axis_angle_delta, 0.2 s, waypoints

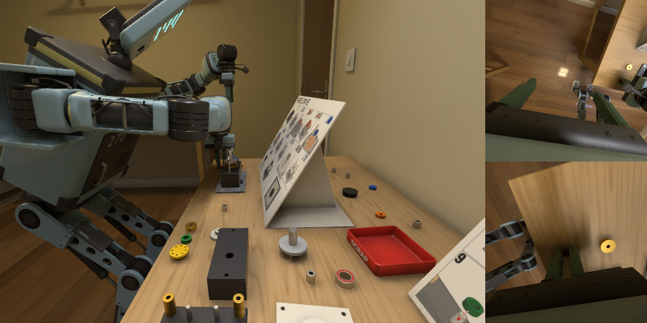R 430 85 12, 0 0 -100, 100 0 0, 13. L 448 363 248, 0 0 -100, 0 -100 0, 110. Base. Camera 570 -757 297, -6 95 -30, 100 5 -5

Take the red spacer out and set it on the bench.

right position: 0.0 0.0 0.0; rotation: -0.57 -0.81 -0.10 0.1; gripper: 2.8
base: 0.0 0.0 0.0
